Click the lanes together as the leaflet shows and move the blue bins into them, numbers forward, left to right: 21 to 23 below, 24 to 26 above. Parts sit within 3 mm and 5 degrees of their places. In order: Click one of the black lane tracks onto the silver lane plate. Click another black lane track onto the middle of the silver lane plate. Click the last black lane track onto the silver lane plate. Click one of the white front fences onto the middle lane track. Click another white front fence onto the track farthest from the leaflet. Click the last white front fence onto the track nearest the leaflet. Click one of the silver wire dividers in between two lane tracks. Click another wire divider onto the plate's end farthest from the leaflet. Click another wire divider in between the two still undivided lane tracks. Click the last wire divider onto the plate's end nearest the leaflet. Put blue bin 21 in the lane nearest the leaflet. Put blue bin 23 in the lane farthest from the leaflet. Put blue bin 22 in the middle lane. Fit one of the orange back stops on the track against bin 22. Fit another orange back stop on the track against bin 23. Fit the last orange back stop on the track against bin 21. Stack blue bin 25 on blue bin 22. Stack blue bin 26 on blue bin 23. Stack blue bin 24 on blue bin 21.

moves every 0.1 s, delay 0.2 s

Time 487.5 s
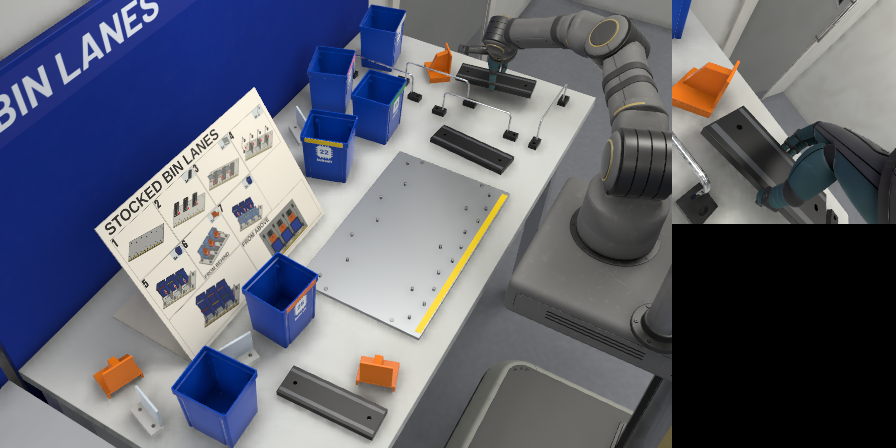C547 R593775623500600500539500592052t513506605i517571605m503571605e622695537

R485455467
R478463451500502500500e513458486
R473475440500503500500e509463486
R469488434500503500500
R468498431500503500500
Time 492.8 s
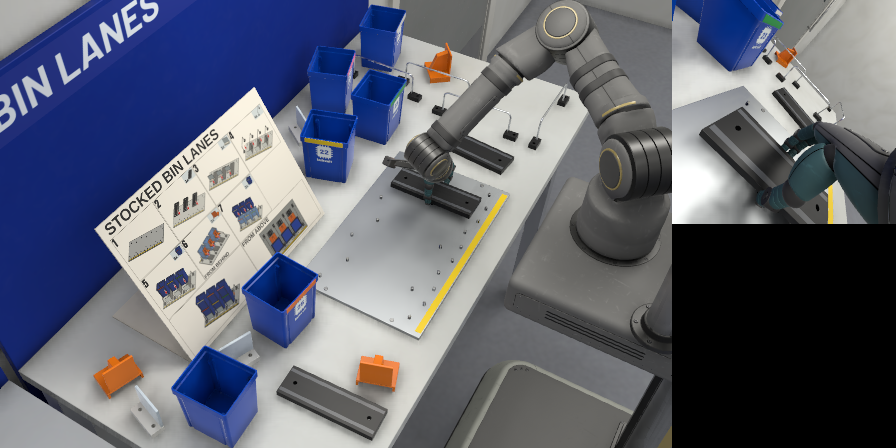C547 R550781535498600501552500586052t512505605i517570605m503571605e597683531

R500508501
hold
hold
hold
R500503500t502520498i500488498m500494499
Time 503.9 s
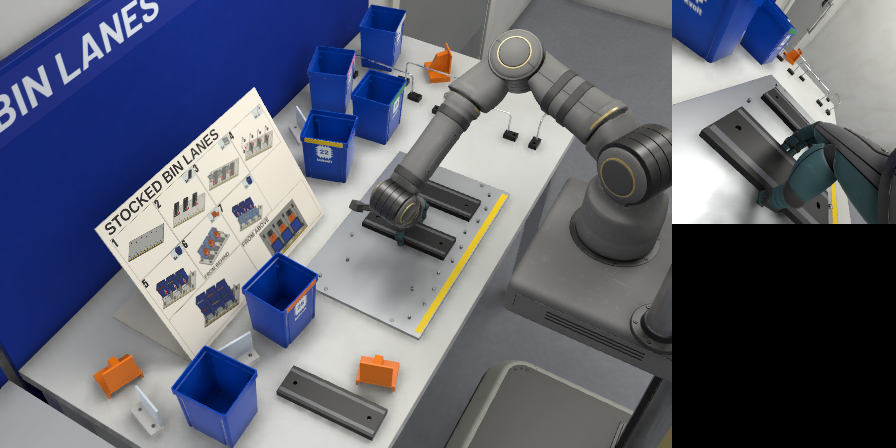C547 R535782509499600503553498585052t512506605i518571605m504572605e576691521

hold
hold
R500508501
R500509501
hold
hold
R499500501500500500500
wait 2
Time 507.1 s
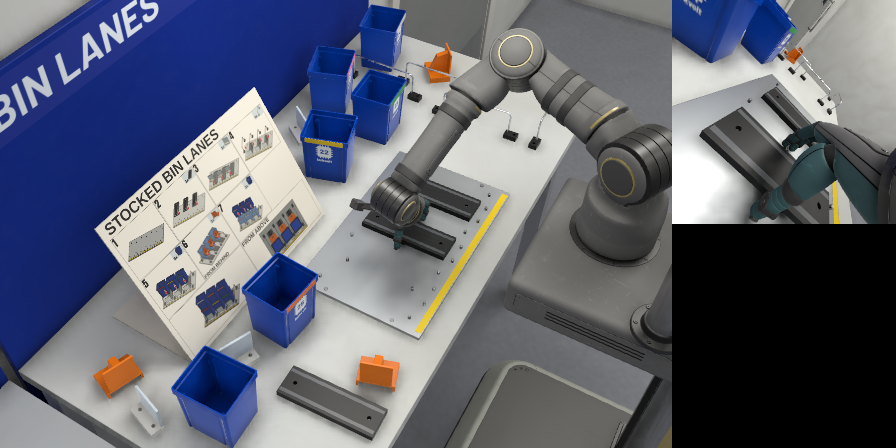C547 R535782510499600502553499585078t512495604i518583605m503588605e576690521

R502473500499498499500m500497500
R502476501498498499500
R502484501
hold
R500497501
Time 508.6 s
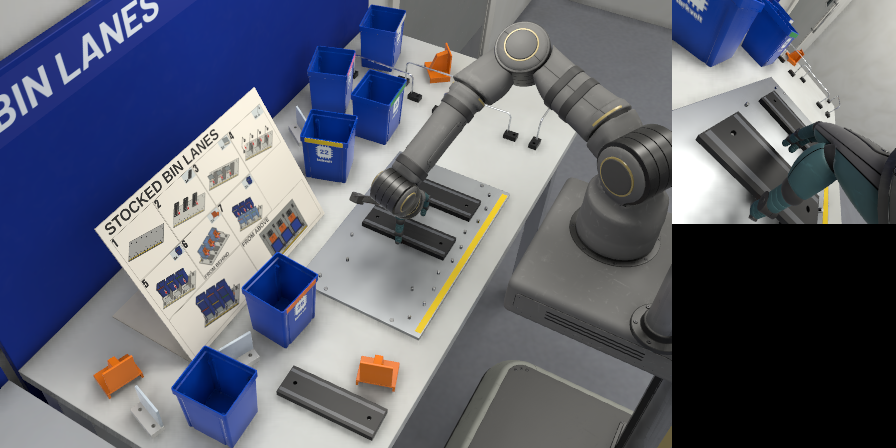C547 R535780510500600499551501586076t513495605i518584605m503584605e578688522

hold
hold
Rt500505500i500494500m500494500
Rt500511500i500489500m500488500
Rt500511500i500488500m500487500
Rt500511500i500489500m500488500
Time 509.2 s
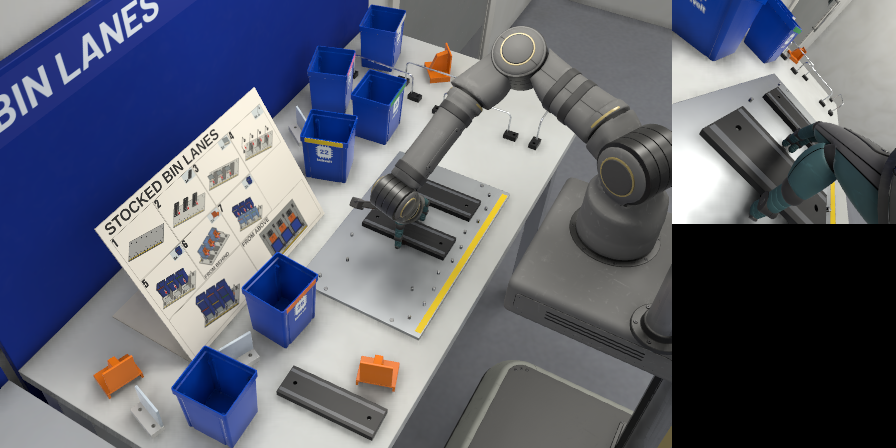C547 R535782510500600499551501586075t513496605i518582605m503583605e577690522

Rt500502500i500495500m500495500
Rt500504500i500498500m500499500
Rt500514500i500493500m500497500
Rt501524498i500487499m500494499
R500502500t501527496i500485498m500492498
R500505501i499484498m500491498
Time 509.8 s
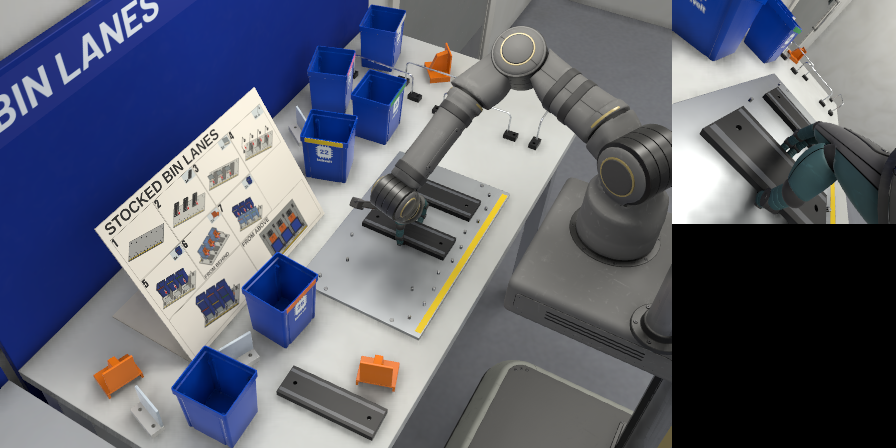C547 R535782510500600499551501586054t513505605i518571606m503572605e577690522

R500507501
Rt502526496
hold
hold
hold
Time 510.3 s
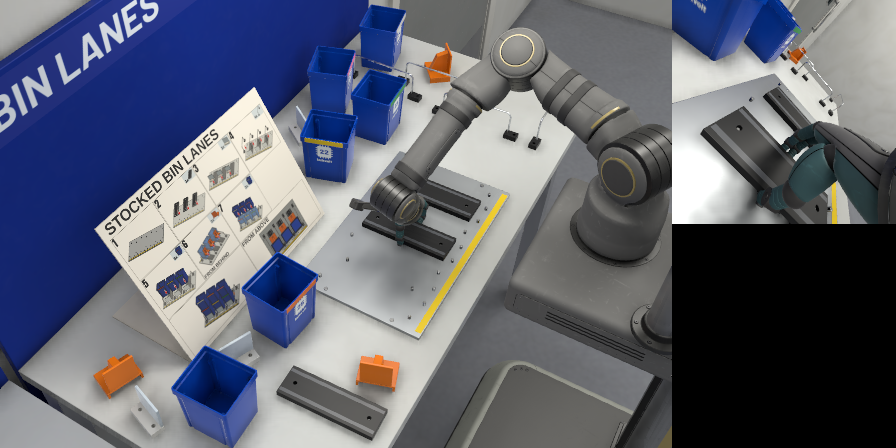C547 R535782510500600500551500586052t512505604i517570605m503571605e577690521

Re497492495
Re492484488
Re489478482
Rt501517499i500490500m500495500e489477480
R500503501t500504500i500498500m500499500
R500502501t500499500i500501500m500501500
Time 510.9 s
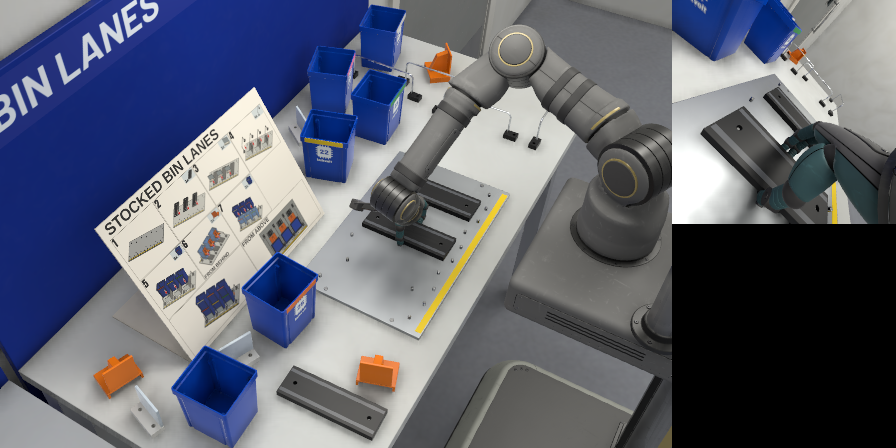C547 R535782510500600500551500586052t512506604i517570605m503571605e575686518

R500501501t500498500i500502500m500501500
Rt500498500i500502500m500502500
R500500501t500498500i500503500m500503500
R500494501t500494500i500509500m500508500
R501479501t500492500i500514500m500513500
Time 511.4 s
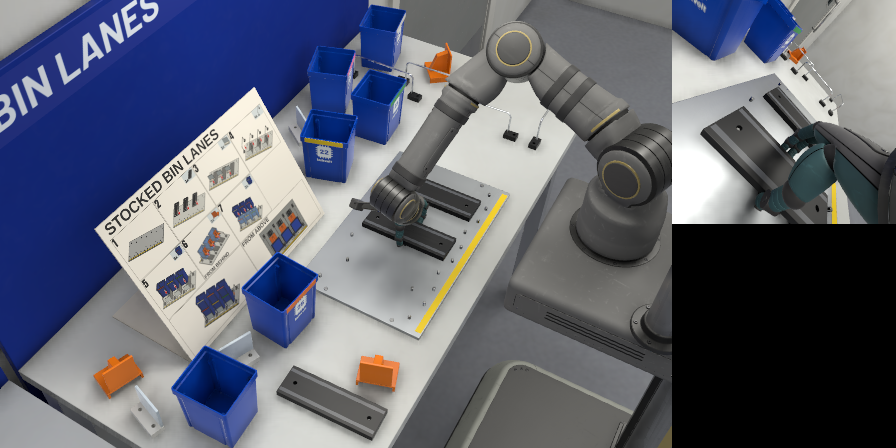C547 R535782510500600500551500586057t512502604i517572605m503573605e573682515

R500460500i500511500m500509501
R499443501499499501500t501497500i500504500
R496433502499498502500
R490428506498497505500m501500500
R484426509498495508500
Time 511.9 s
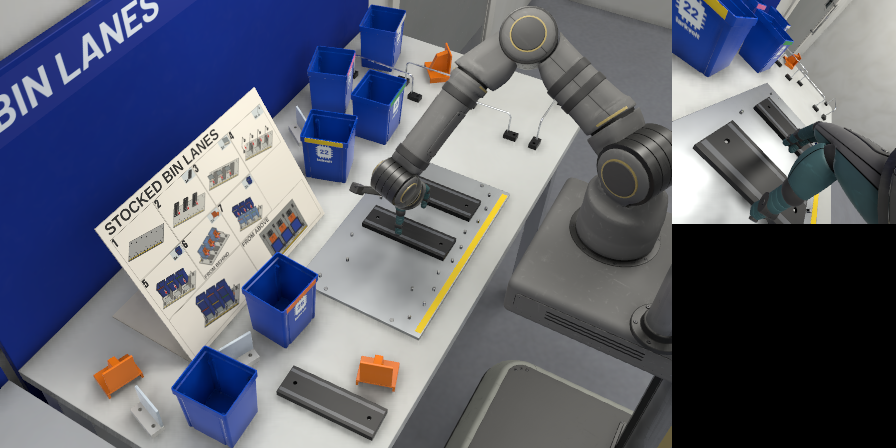C547 R535770510499600499551501586077t512494604i517585605m503584606e577675515

R478426512497492511500
R475426513497489513500
R475425513499487514500
R476424511501485514500
R479422508503483513500
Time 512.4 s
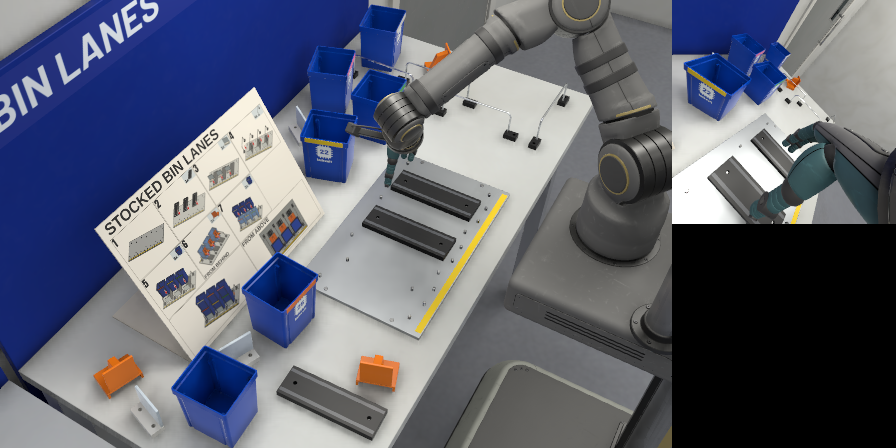C547 R527741513487599495542510590076t513495604i517584605m504584605e591659512

R481421504505482512500
R484421500508480511500
R486421495511479510500
R488422488514476508500e527486482
R490425481517475506500e522491488
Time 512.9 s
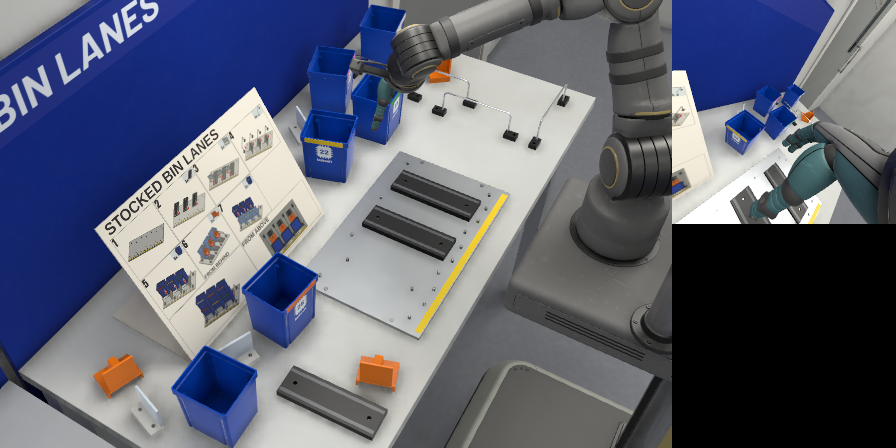C547 R518709516471596495517510598076t513495604i517584605m504584605e605648505

R490429474519474503500e516494492
R491436468521474501500e510495492
R490446463522474498500e504495489
R489456459523474496500e499495486
R487468457524475493500e494494482
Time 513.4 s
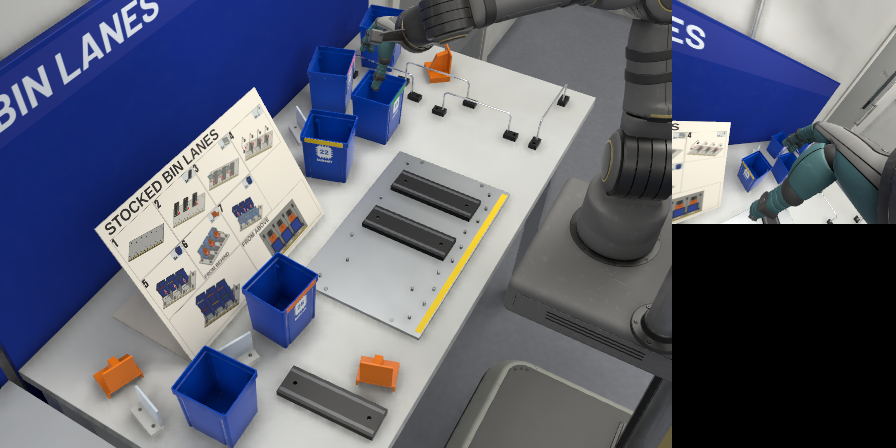C547 R514680507465594507482486597076t513495604i517584605m504584605e614644499

R486479455524475491500e491493478
R485490454523476489500e489492473
R483499454522477487500e489492467
R482508454522477485500e489492458
R482516456521478484500e495492440
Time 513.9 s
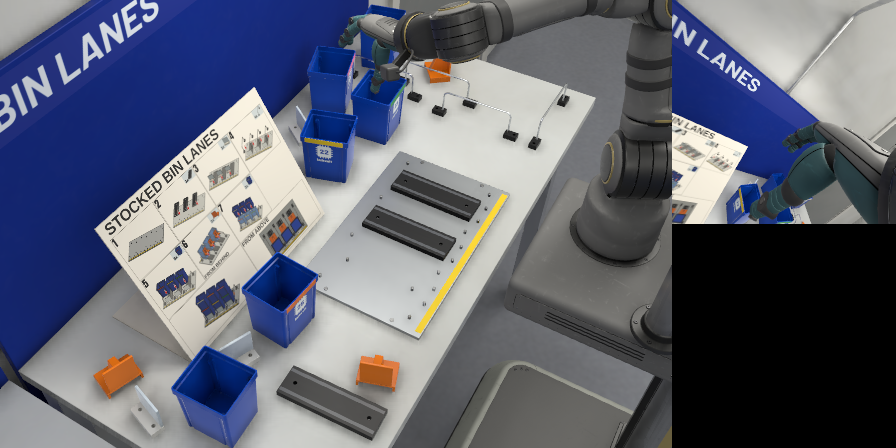C547 R509670490471592526448462576076t513495604i517584605m504584605e611641491

R484519462518480485500e504496419
R485520467515482486500
R485524470514483486500
R483534470514482484500
R482545470514481481500
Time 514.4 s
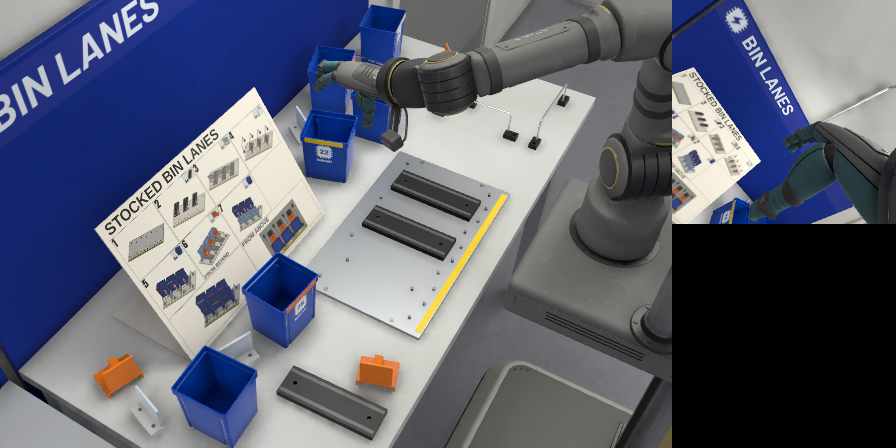C547 R503676474481588543421460547076t513495604i517584605m504584605e610639466

R483553470514480479500
R485557471513479478500
R487561473511479477500
R489564475509479477500
R492567476507478477500
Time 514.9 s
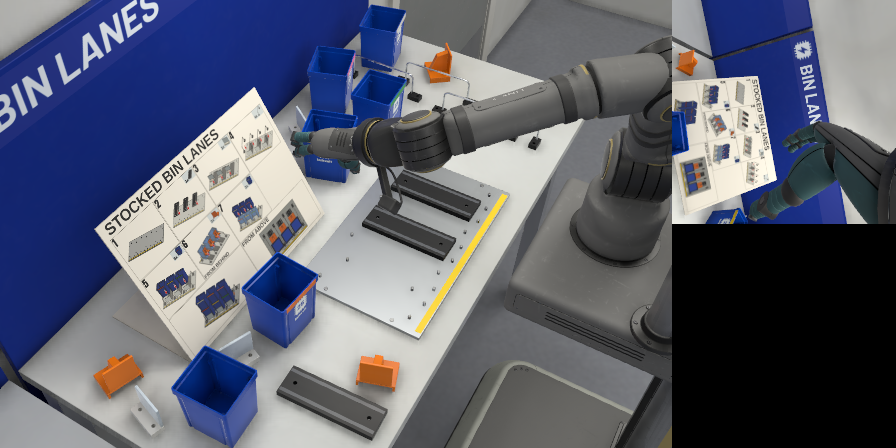C547 R496695462491582556404478517076t513495604i517584605m504584605e603644447

R495569477505478477500
R498571478503478477500
R501571479502478477500
R504572478499478477500
R507571477497477477500
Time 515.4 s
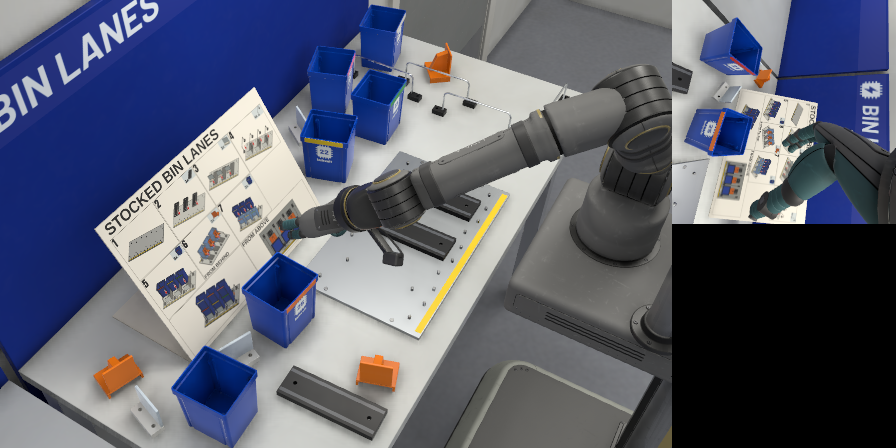C547 R494722452499578563401510486076t513495604i517584605m504584605e592651442

R510571476493477478500
R513569474490477479500
R515565471487476481500
R515560468483476482500
R515553465479477484500
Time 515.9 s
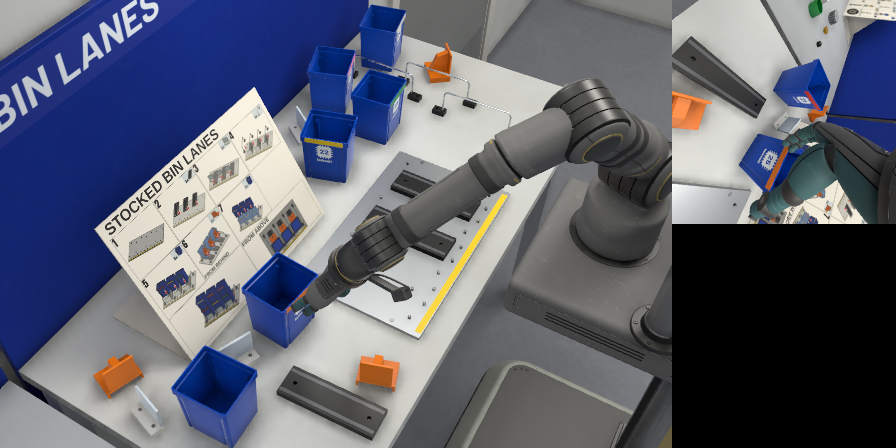C547 R497751442504581559418536456076t513495604i517584605m504584605e580658444

R512543462475478487500
R507531460471480492500
R500518461468483496500
R493506464467486500500
R488502472471490503500
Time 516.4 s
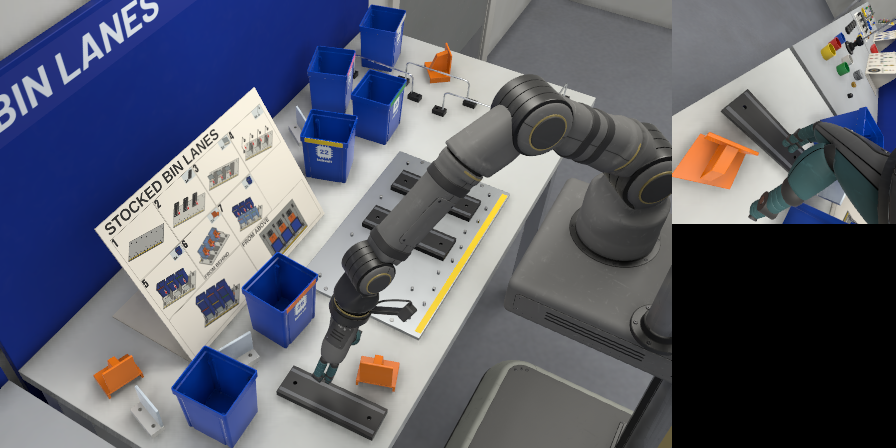C547 R502771426506594534444531423076t513495604i517584605m504584605e566666457

R488508481477494504500
R491513489485497503500
hold
R498506498496500501500
hold
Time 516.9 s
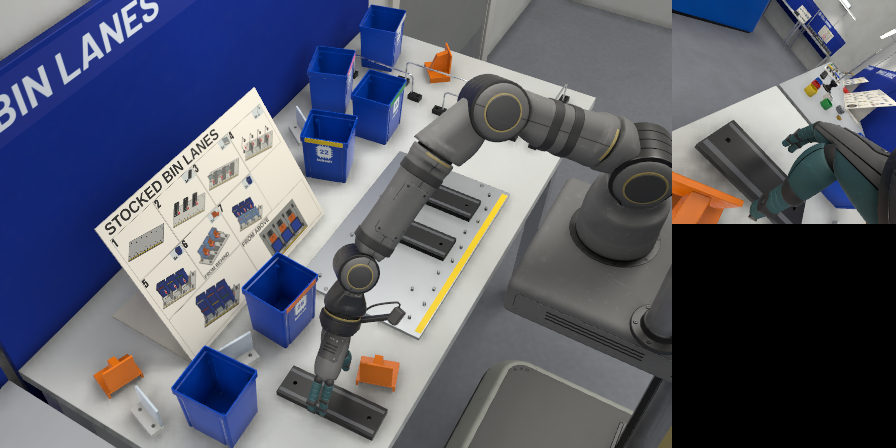C547 R498775416501600503453503412076t513495604i517584605m504584605e557678475

R500500501
hold
R501500501
R501508502
R501517503499501500500
R500523503
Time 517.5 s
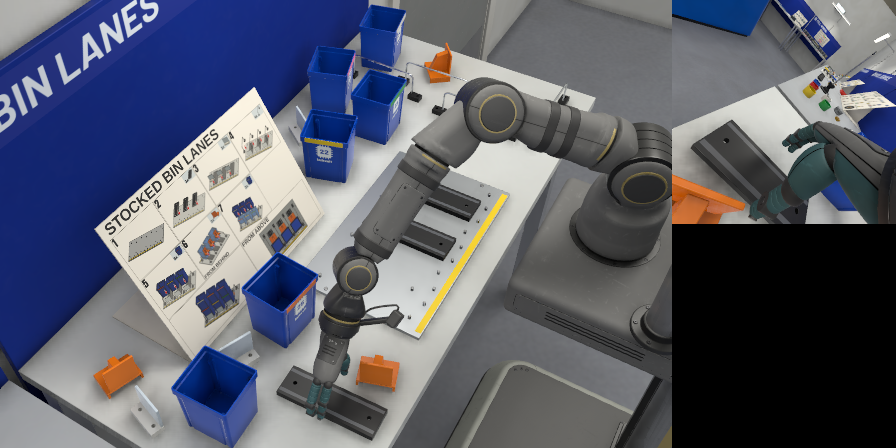C547 R498776415500600500453500412076t513495604i517584605m504584605e557680477

R500524502
R500517501
R501509501
hold
hold
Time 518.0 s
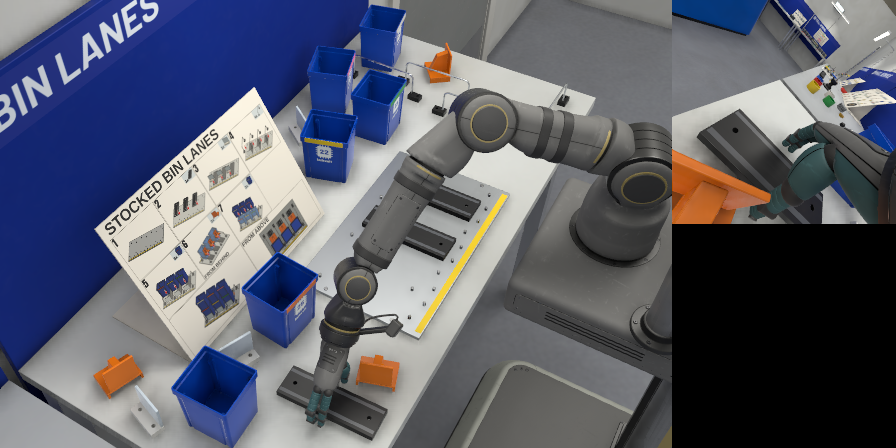C547 R498783416500600500452500412076t513495604i517584605m504584605e555686478

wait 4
R501498502
hold
hold
R500499501
hold
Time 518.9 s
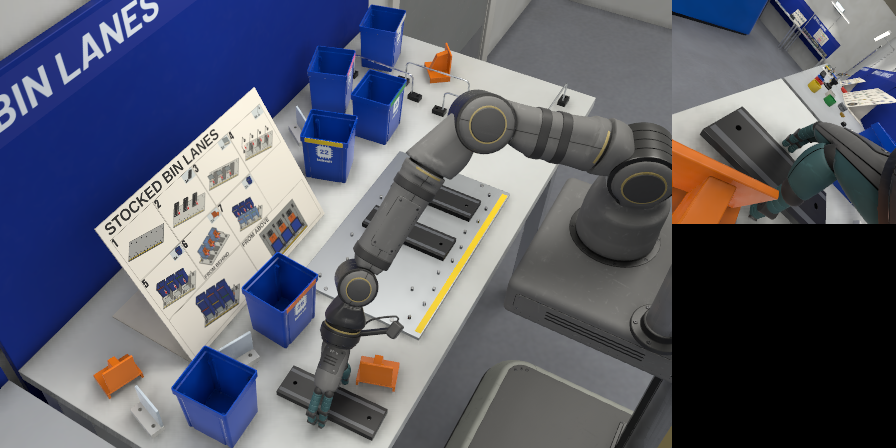C547 R498784416500600500452500412076t513495604i517584605m504584605e555686478

hold
Rt500502500i500498500m500498500
Rt500508500i500493500m500493500
Rt500512500i500489500m500488500
Rt500512500i500489500m500488500
Rt500511500i500489500m500488500
Rt500504500i500499500m500499500
Rt500514499i500494500m500498499
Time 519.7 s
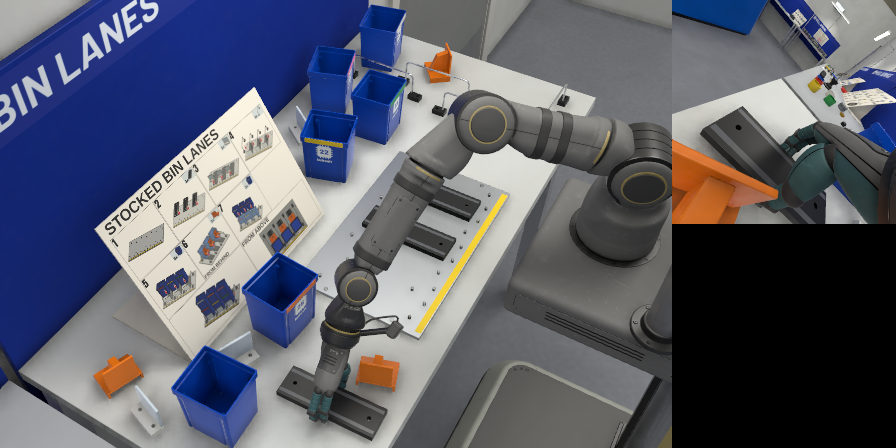C547 R498784416500600500452500412055t513505605i517573606m504573606e555686478

Rt501524497i500489499m500496498
Rt501525497i500486499m500493499
R501493501t502526496i500483498m500489499
R501486501i500482498
R500477501
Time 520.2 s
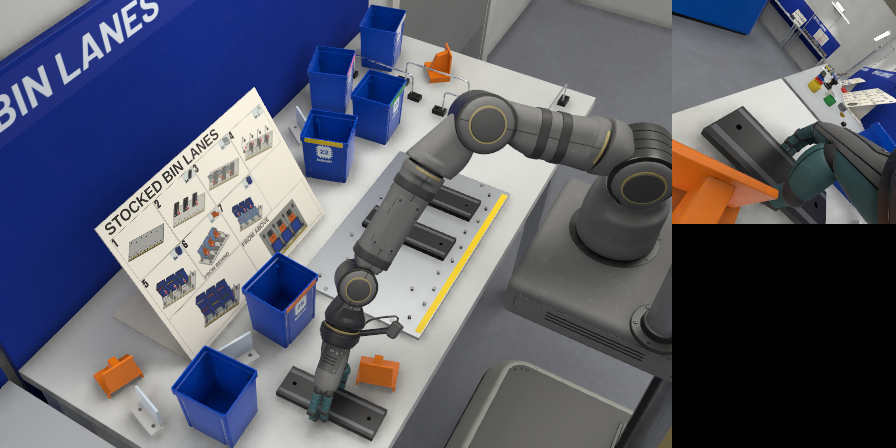C547 R498784416500600500452500412053t513508605i518573605m504574605e555686478

R500472501
R500476501
hold
hold
hold
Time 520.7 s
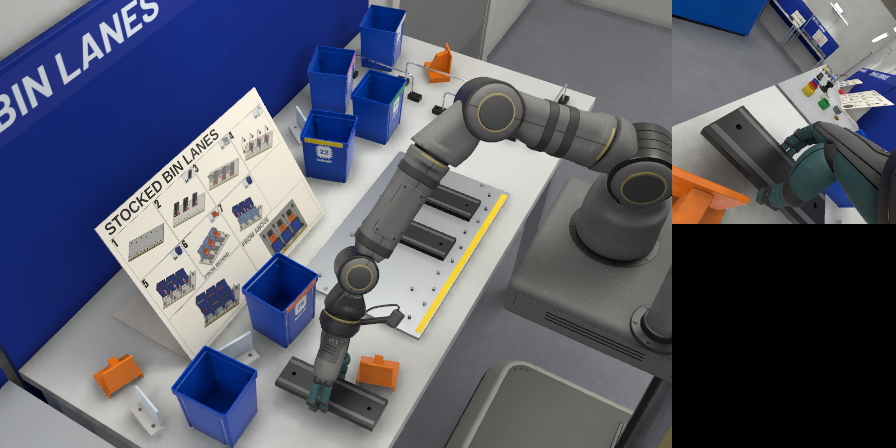C547 R498776416500600500452500412052t513507605i518572605m504572605e556681478

hold
R502484504
R505469508
R512455518
R520451529
R528453540
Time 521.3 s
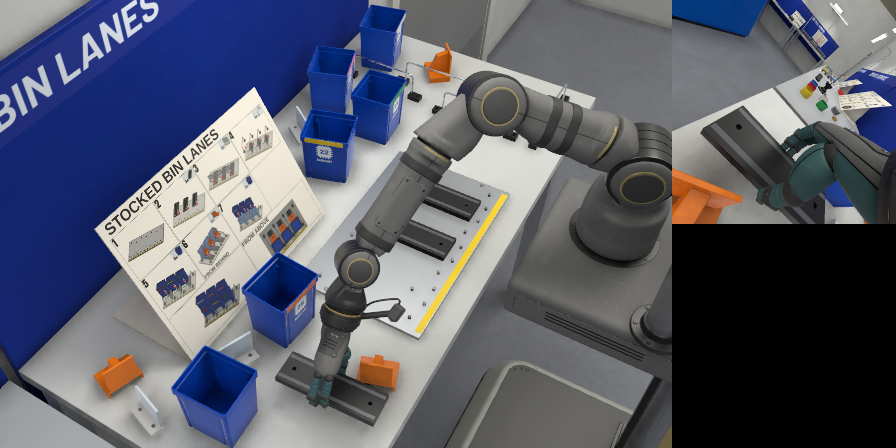C547 R498772417500600500452500412052t513507605i518572605m504572605e558677479

R535458548
R540465553501501500500
R543473557
R544483560e550475535
R541494563500501499500e547484536
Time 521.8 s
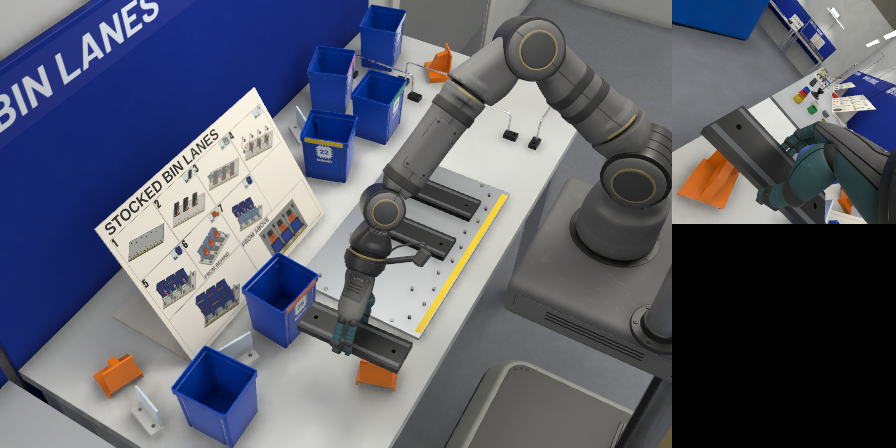C547 R509754431499600499452499412052t513507605i518572605m504572605e572661491

R533507565500501499500
R522519567500501500500
R508529566500501500500
R497536565500502500500
R490541560
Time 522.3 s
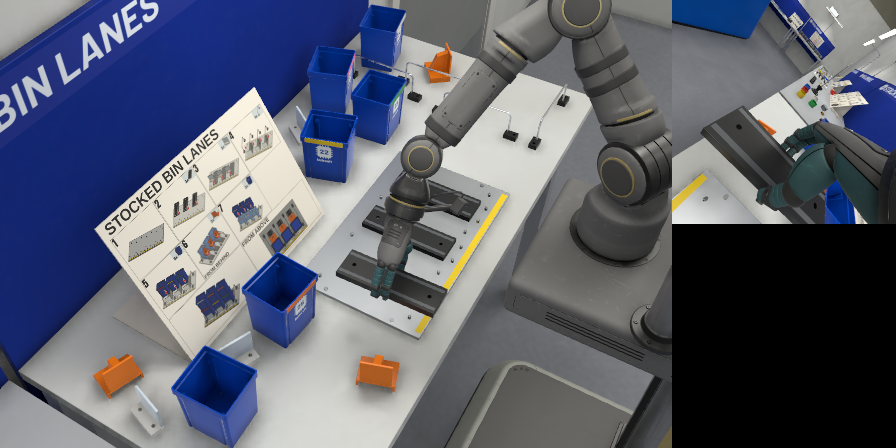C547 R524752456499600500450500413052t513507605i518572605m504572605e589655506

R488544554
R490544542501501500500
R493541530
R497532517
R499522508
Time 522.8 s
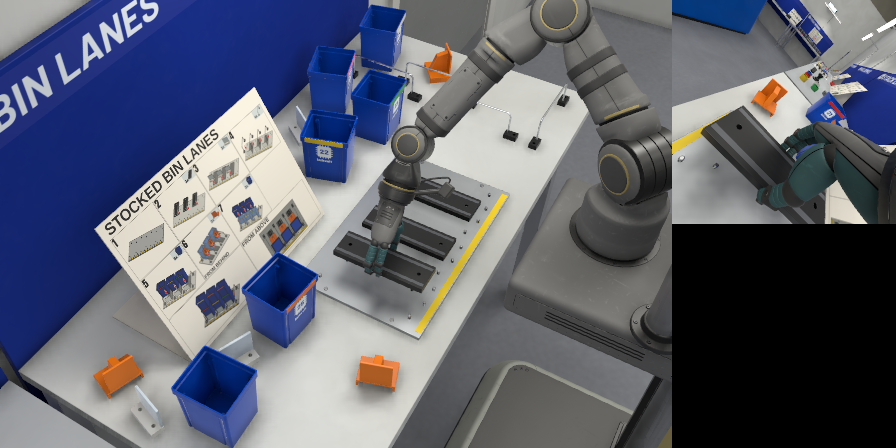C547 R521768479499600500449499414052t513507605i518572605m504572605e588669519

R500512503
R500507500
R500503500
hold
hold
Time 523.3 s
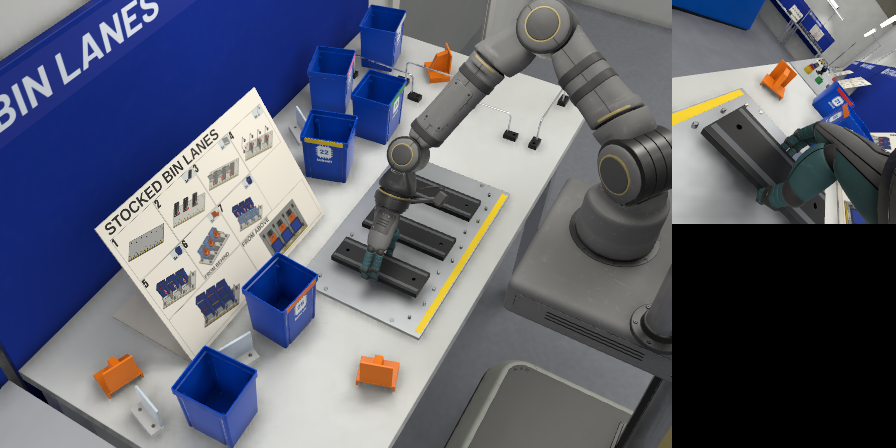C547 R520777483499600501448500414052t513507605i518572605m504572605e586676522

hold
R500503500
R499506500
R499508501
R499508501
R500508501
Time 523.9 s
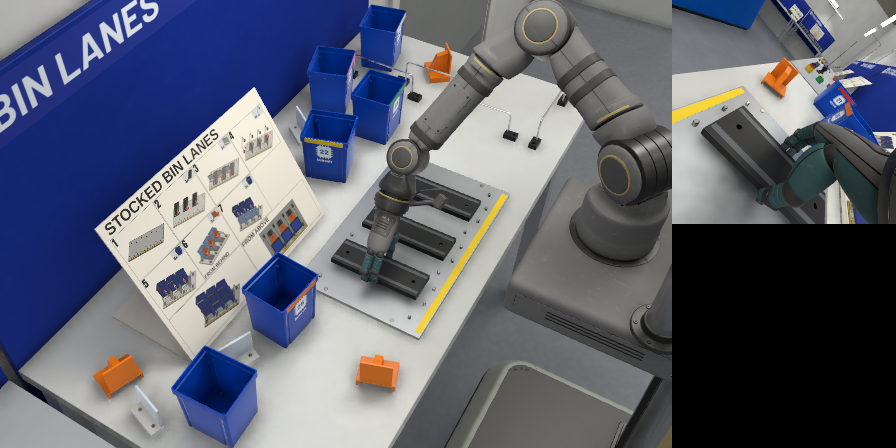C547 R520779483499600501448500414052t513507605i518572605m504572605e585676522

R501508500
R501508500
R500508500
hold
R500505500
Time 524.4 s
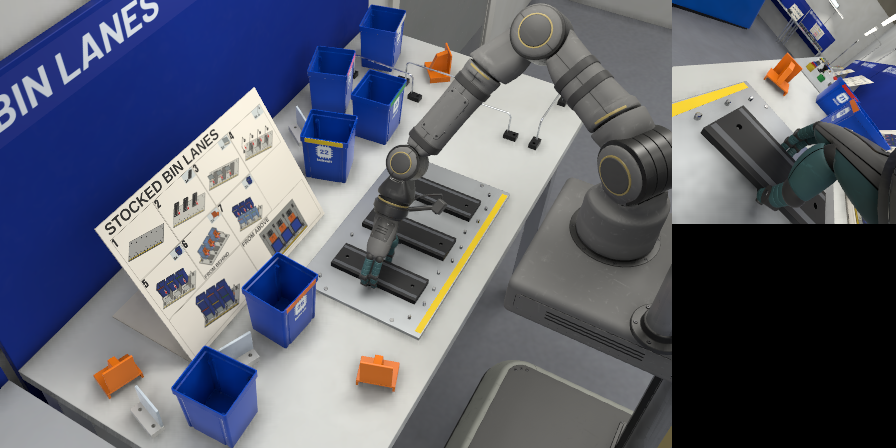C547 R520782483499600501448500414052t513507605i518572605m504572605e584679523

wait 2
R500503501t502521497i499488499m500493499
R500501501t500507500i500496500m500498500
R500500501t500499500i500501500m500501500
Rt500499500i500501500m500501500
R500499501t500498500i500502500m500502500
R500496500t500498500i500502500m500502500
R500482500t500494500i500505500m500506500
R498466500t500490500i500510500m500510500
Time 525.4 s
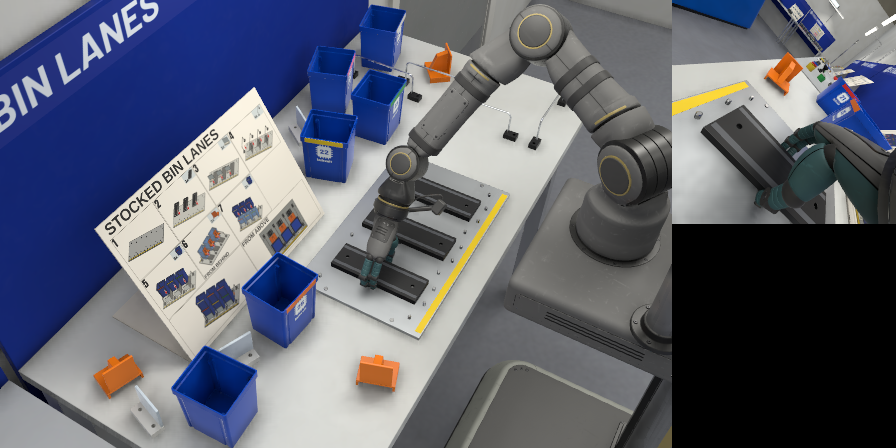C547 R520782483499600501448500414057t513504605i518574605m504574605e584679523

R492448498500502500500t499492500m500508500
R482437496500503500500i500505500
R468435491500506499500
R455440488500508499500
R441450485499510499500
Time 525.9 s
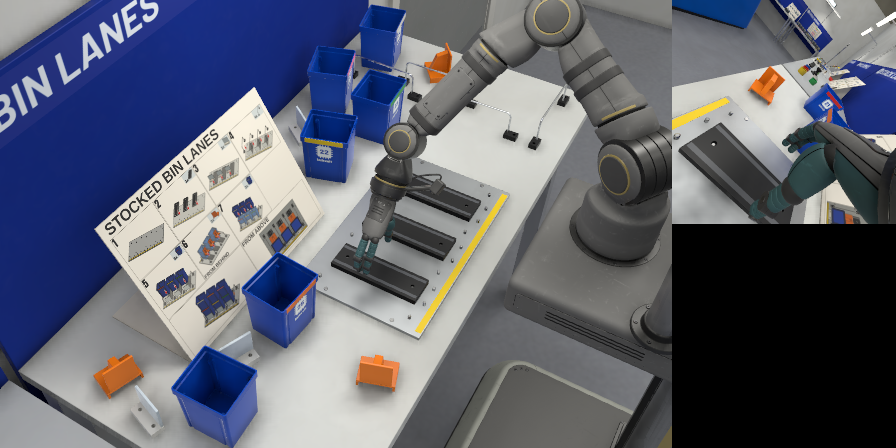C547 R517766483499600501446500416076t513495605i518584605m504583605e587670519

R432460483499512500500
R427468481499513500500
R425473480499514500500
R429477481500513500500
R436481484500512501500
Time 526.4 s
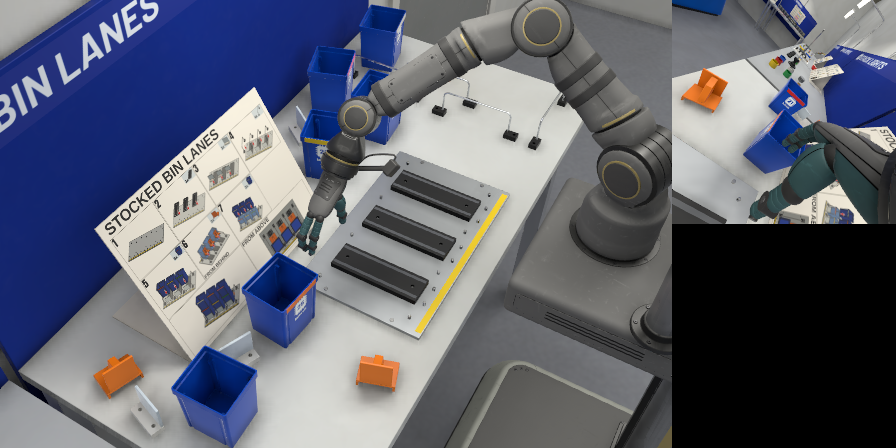C547 R492748476501600500435501424076t513495605i518584605m504583605e578665507

R456487489
hold
hold
hold
hold
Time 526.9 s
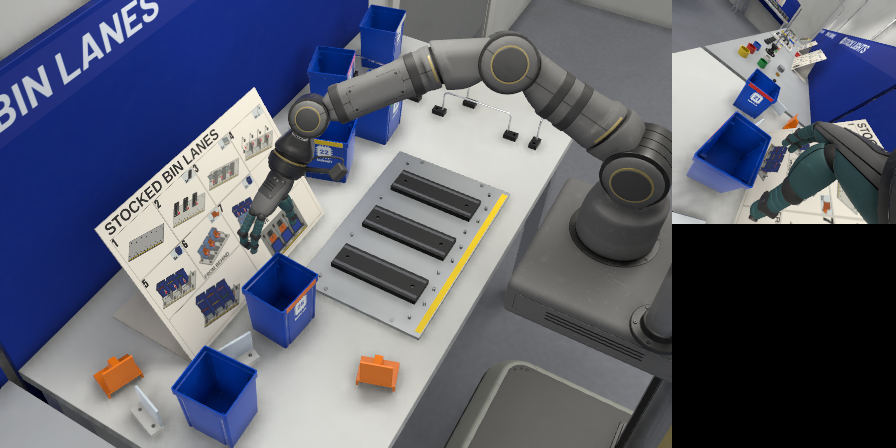C547 R472742471500600500426500433076t513495605i518584605m504583605e565673496

hold
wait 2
B501506500
B502516500
B503529500
B505540500
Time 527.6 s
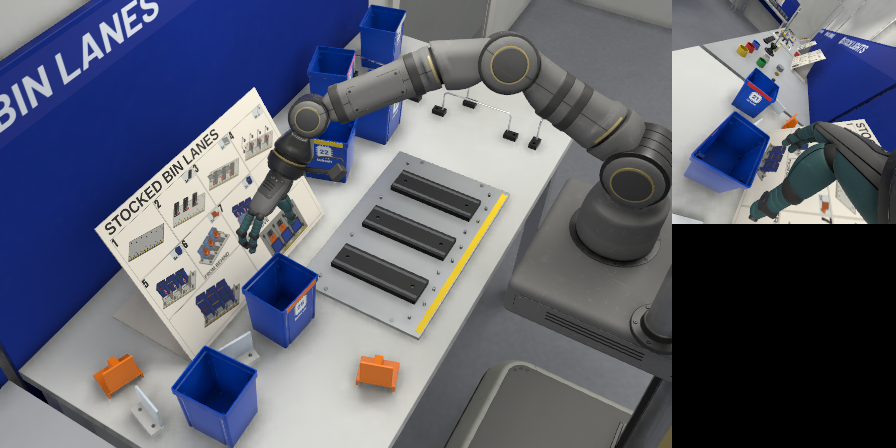C547 R472742471500600500426500433076t513495605i518584605m504583605e564673495

B506549500
B507557499
B508563499
B509567500
B509568500
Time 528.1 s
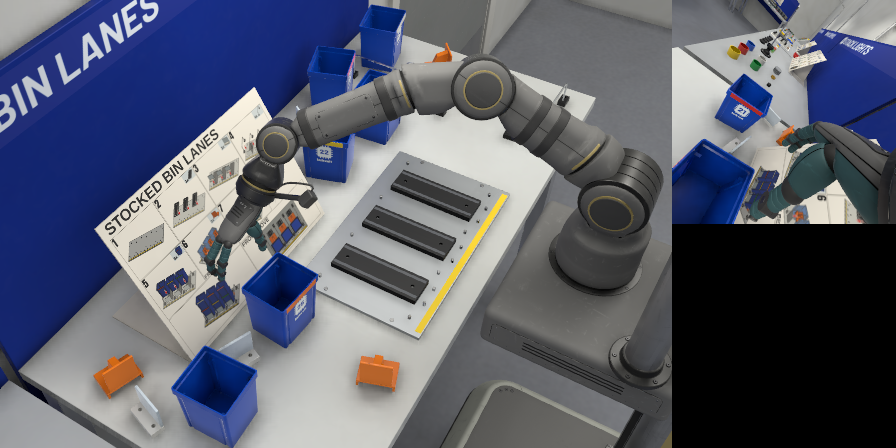C547 R459742454500600500426500433076t513495605i518584605m504583605e551673478

B508568500
B507565499
B507559499
B507551500
R501499502 B506542500
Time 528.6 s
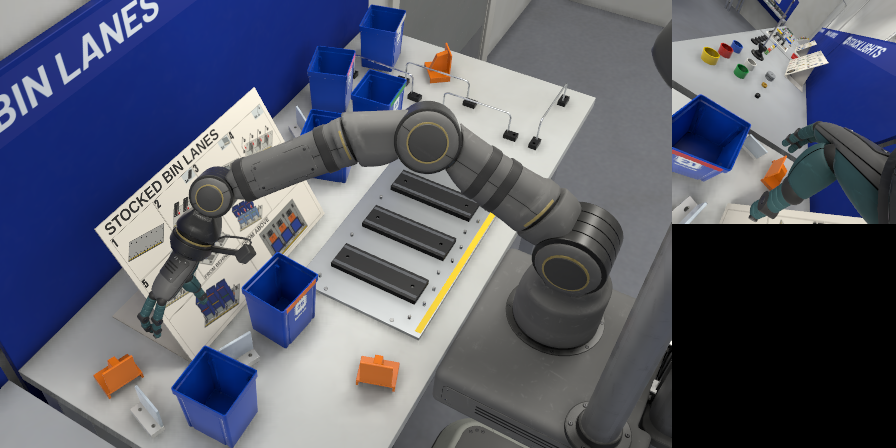C547 R437742427500600500426500433076t513495605i518584605m504583605e530673451

B504531500
B502520500
hold
hold
hold
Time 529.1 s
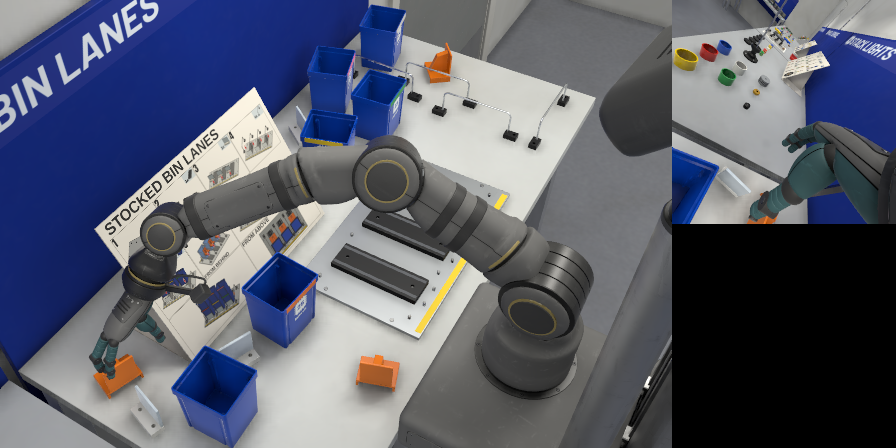C547 R425742411500600500426500433076t513495605i518584605m504583605e518673436

hold
hold
hold
hold
Rt500503500i500497500m500497500
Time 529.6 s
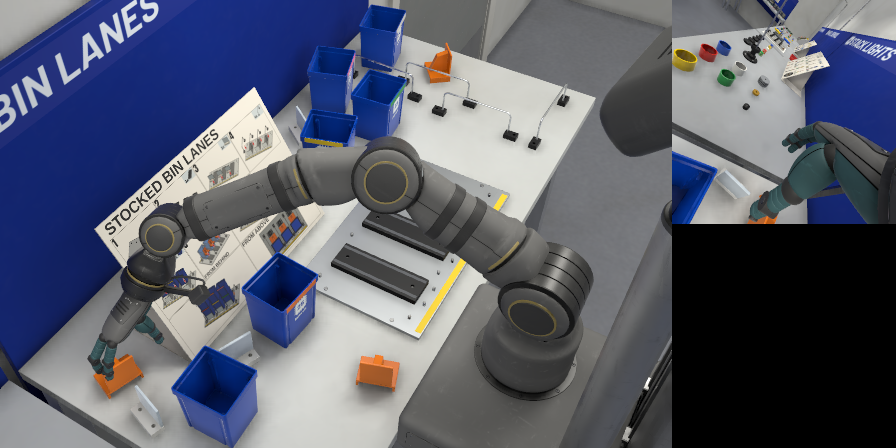C547 R425742411500600500426500433076t513495605i518584605m504583605e517673435

Rt500509500i500491500m500491500
Rt500511500i500488500m500488500
Rt500511500i500489500m500488500
Rt500510500i500489500m500488500
Rt500511500i500488500m500488500
Rt500510500i500489500m500490500
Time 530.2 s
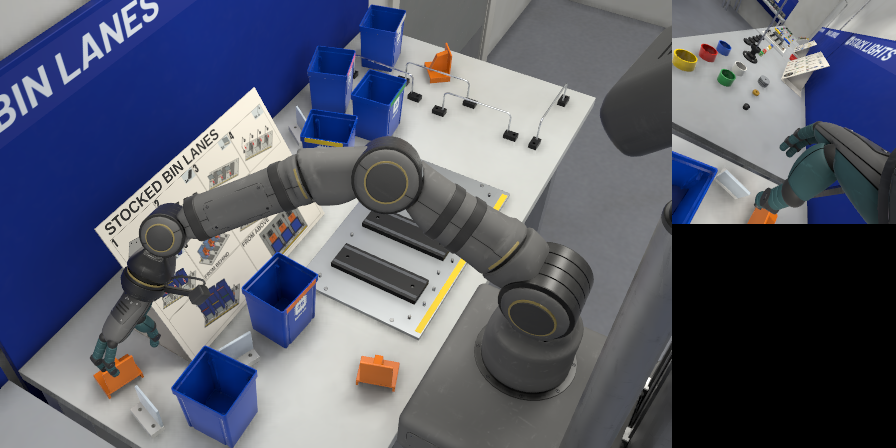C547 R425742411500600500426500433055t513505605i518572605m504573605e517673435

Rt500509500i500495500m500495500
Rt500501500i500497500
Rt501510498i500492498m500495499
R500502500t500502500i500498500m500499500
R500512500t501509498i500495499m500497499
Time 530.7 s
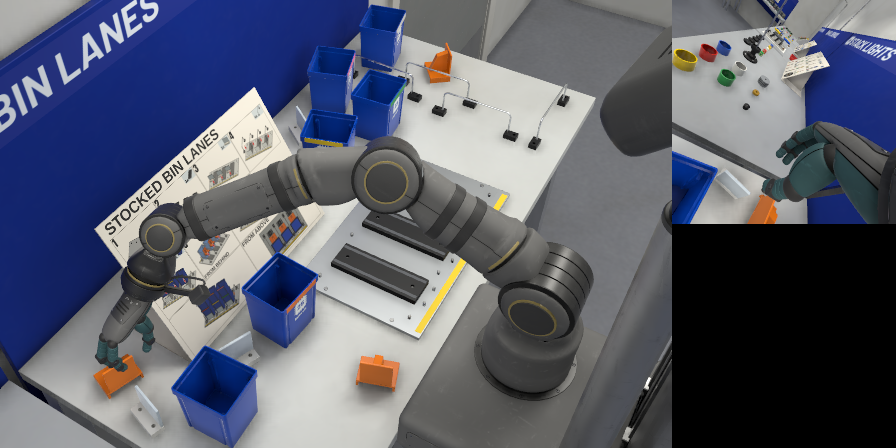C547 R425742411500600500426500433030t513517605i518560606m504561605e517673435

R500524499t500498501i500504501m500501501
R500537499t500498500m500501500
R500546498
R500552498
R500555498500499500500
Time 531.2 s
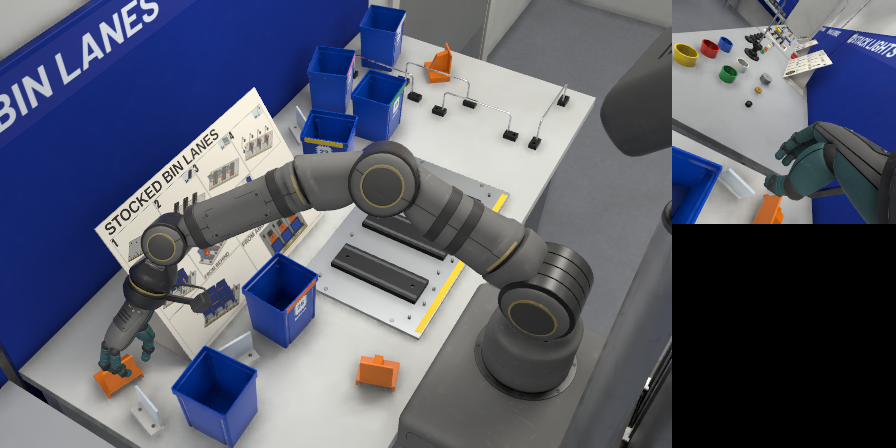C547 R424748411500600500426500433024t513521604i518558605m504559605e516676436

R500552499
R500546499
R500537500
R500529500
R501518501
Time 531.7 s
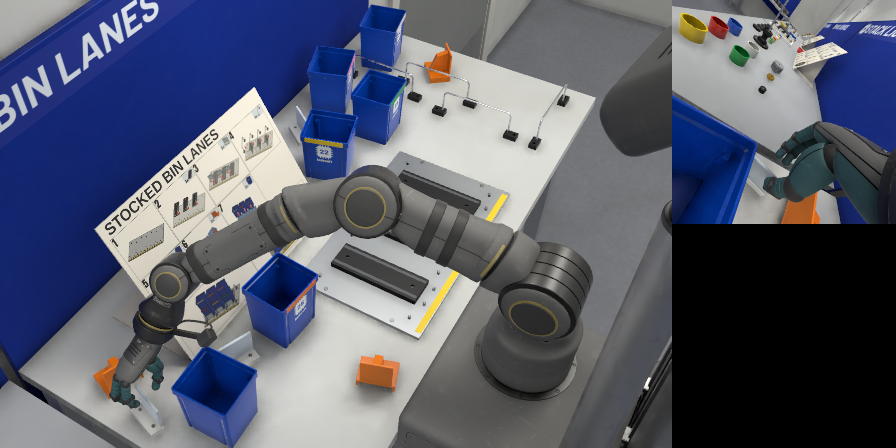C547 R424769410500600500426500432027t513520604i518559605m504559605e512687436

hold
hold
hold
Ri500499500
Rt500505500i500494500m500496500
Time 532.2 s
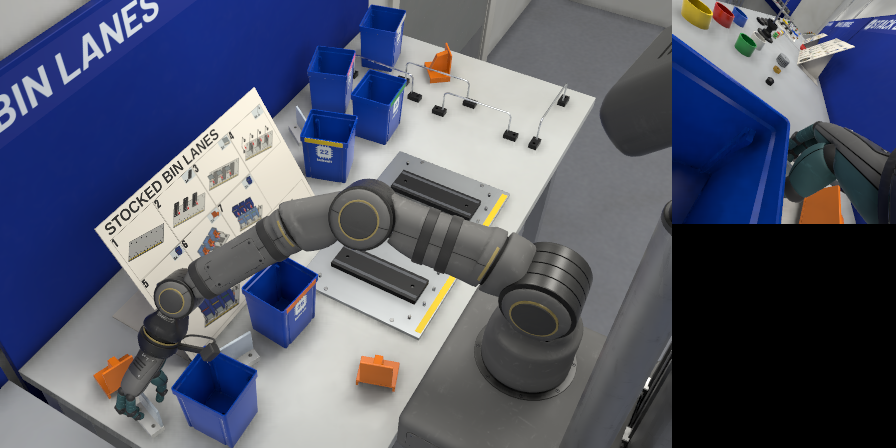C547 R424776410500600500426500432027t513520604i518559605m504559605e510693436

hold
Ri500494500m500496500
Rt500504500i500494500m500496500
Rt500503500i500494500m500496500
Rt500503500i500494500m500496500
Rt500504500i500494499m500495500
